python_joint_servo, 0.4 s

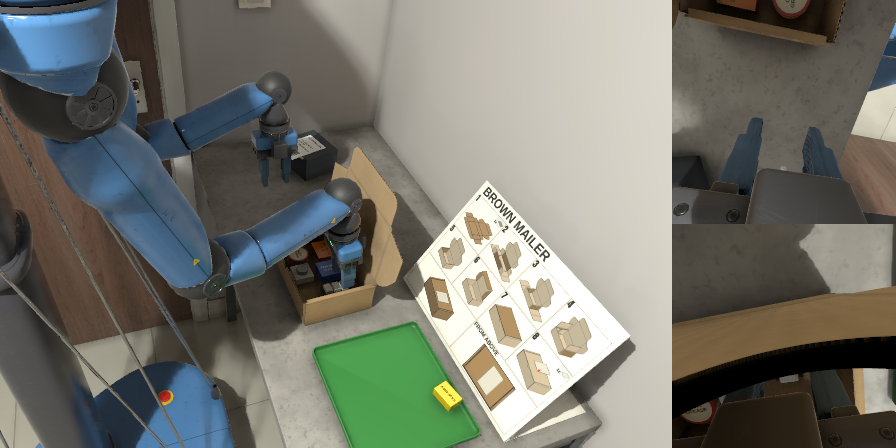R joints -24 13 80 -2 -87 22, 507 -40 864, 11 0 -99, 2 -100 0, 42. L joints 3 0 112 4 -112 -90, 425 221 950, 0 -7 -100, -100 -3 0, 40. Torso joints 788. Base. Camera 135 -760 1726, 32 68 -66, 93 -35 9
right.servo_j([-0.412, 0.229, 1.395, -0.043, -1.519, 0.390])
right.gripper.move(0.042)
left.servo_j([0.060, -0.001, 1.956, 0.075, -1.956, -1.576])
left.gripper.move(0.040)
torso.move(0.788)
base.move(0.000, 0.000, 0.000)

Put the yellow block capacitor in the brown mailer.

right.servo_j([-0.241, 0.128, 1.675, -0.017, -1.693, 0.151])
right.gripper.move(0.069)
left.servo_j([0.059, 0.000, 1.956, 0.074, -1.957, -1.575])
